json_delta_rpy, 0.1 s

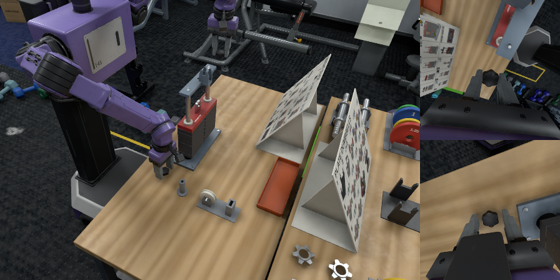R 481 -194 758, 0 0 -100, 12 99 0, 50. L 532 130 1096, 0 0 -100, -98 -21 0, 32. Base. Camera 923 -804 1631, -29 66 -69, 90 44 5

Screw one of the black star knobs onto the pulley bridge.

{"left": {"position": {"x": -4.1, "y": -7.2, "z": 0.5}, "rotation": {"roll": 0.0, "pitch": 0.2, "yaw": 1.3}, "grip": 0.28}}
